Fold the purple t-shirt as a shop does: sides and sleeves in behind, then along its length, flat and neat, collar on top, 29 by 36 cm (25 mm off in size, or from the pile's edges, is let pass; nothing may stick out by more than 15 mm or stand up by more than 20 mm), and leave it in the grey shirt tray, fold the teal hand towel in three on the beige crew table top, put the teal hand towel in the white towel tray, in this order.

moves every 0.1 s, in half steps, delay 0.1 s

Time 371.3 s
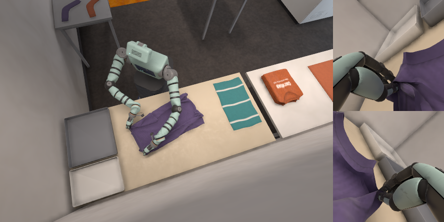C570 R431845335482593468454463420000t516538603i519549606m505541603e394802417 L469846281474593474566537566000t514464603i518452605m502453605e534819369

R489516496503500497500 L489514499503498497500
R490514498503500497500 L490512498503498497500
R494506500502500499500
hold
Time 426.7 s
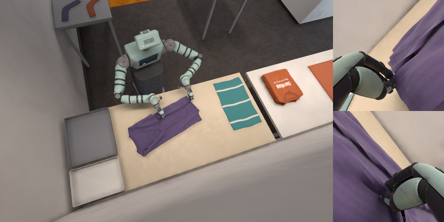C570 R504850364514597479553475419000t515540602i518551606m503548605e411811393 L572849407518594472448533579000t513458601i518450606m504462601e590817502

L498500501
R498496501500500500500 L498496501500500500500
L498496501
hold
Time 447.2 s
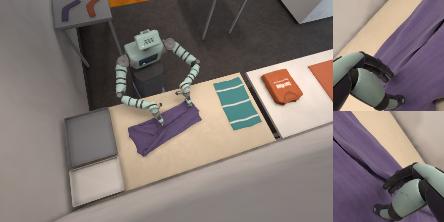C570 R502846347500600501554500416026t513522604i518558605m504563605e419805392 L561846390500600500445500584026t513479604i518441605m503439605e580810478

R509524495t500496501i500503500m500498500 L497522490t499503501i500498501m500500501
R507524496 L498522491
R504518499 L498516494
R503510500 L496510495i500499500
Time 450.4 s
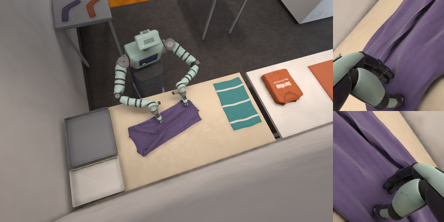C570 R497854357500600500554500416030t513518605i518561605m504561605e411809393 L554853398500600500445500584031t513482604i518439605m503439606e582813482

R492498515 L495498510
R490498516 L495496510
R489498518t500499499 L493496511
R490496519 L492496512
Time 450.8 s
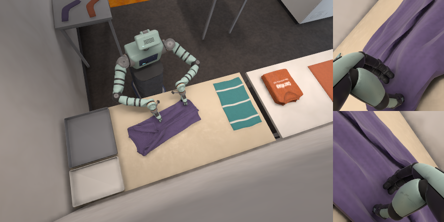C570 R495854360500600500555500416030t513518604i518561605m504561605e408809393 L553853399500600500445500584031t513482604i518439605m503439606e582813482

R490496519t499498500 L495496512
R492498512 L497498508
Rt500499500
Rt501506500i500497500m500498500
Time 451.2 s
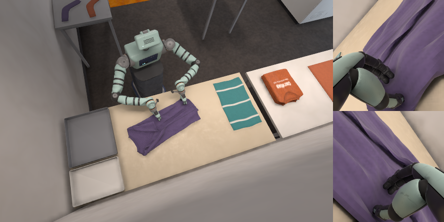C570 R494854362500600500555500416031t512517604i518561605m504561605e406808393 L552853401500600500445500584031t513482604i518439605m503439606e582814483

Rt501511498i500493499m500496499
Rt501512498i500492499m500495499
Rt500507498i500495499
Rt500501500
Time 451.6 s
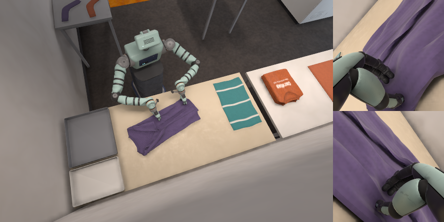C570 R494854362500600500555500416015t513528602i518554604m504557604e406808393 L552853401500600500445500584031t513482604i518439605m503439606e582814483

Rt500498501m500498500
Rt500497502i500501501m500499501
Rt500497501
hold
Rm500499500
R500496503501500502500 L500496503501500502500
R501494502505500503500 L498494501505500503500
R500494500507500505500 L500492500507500505500
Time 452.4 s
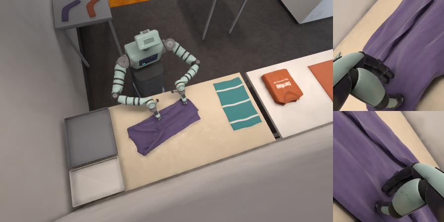C570 R494854362500600501555501416017t513525604i518555605m504555605e407808393 L553853401499600501445499584031t513482604i518439605m503439606e582813482

R498494501507500505500t500499501 L500492500507500505500
R500494503505500503500i500501500 L500494503505500503500
hold
R497496505 L498496504
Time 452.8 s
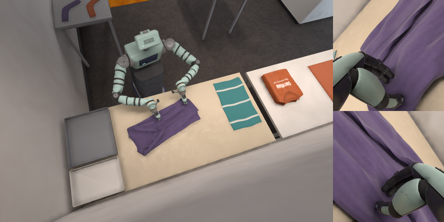C570 R494853362497600506555507417019t513524604i518555605m504555605e408807393 L552852401496600506446493584031t513483604i518439605m503439606e582812482

R497496508m500499500 L495496507
R495496510i500499500 L495498510
R493498511 L495498512
R493498511 L495496512
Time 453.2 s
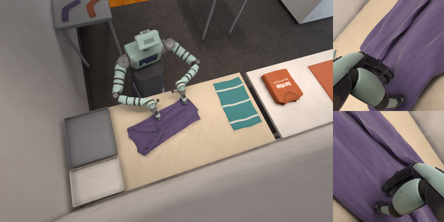C570 R493853364497600506555507417018t513524605i518555605m504554605e407807393 L552852402496600505445493584031t513483604i518439605m503439606e582812482

R492496512 L492496512
R492496515t500501500 L490498513
R492496518 L490498516
R492498515 L492496515
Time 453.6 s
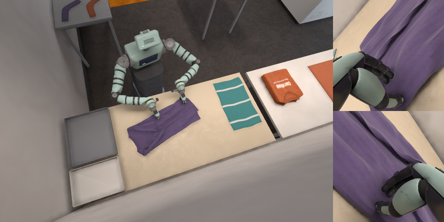C570 R491853366497600506555506417017t513524605i518555605m504554605e405807393 L550852405496600505445493584031t513483604i518439605m503439606e583812483

L497496508
hold
hold
Rm500499500
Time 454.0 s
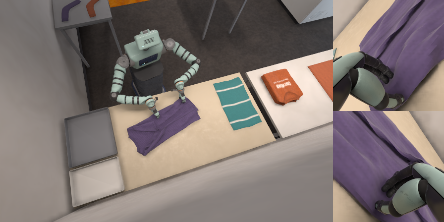C570 R491853367497600506555507417017t513525605i518555605m504554605e405807393 L550852406496600506445493584031t513483604i518439605m503439606e583812484

hold
R498490501t500498500i500501500m500501500 L498492504
R498484504m500502500 L498486504t500501500i500499500m500499500
R498480504t500492500i500507500m500508500 L497480503
R498476504t500498500i500502500m500503500 L498478504t500502500i500498500m500498500
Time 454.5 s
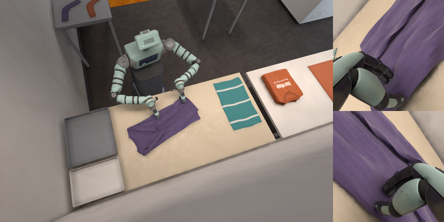C570 R490851368497600506555507417022t513522605i518557605m504556605e404805393 L549850406496600506446493584032t513483604i518438605m503438606e584811484

R498474504500502500500t500494500i500506500m500506500 L500476506500502500500t500502500
R498472504497504500500t500499500i500501500m500502500 L500472506499504498500
R500468506496506498500t500494500i500506500m500506500 L500468506496506498500t500502500i500498500m500498499
R500464506496506498500t500498500i500501500m500501500 L502466509496506498500
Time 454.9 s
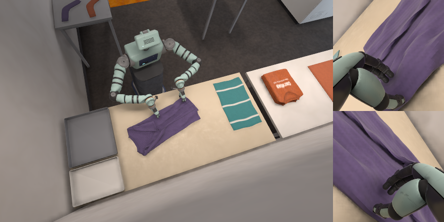C570 R490846368497600505553505415030t513518605i518561605m504561605e404802393 L549845407497600505447495585035t513485604i518437605m503437606e585808484

R497460505496506498500t500494500i500505500m500505500 L505464509499506498500t500503500i500497500m500497500
R497458505497506497500t500498500i500501500m500501500 L505460509499506498500t500502500i500498500
R500456506499504498500t500495500i500505500m500505500 L506456510496504498500t500504500i500497500m500496500
R500454506497504500500t500499500i500501500m500501500 L508454512496504498500t500502500i500499500m500498500
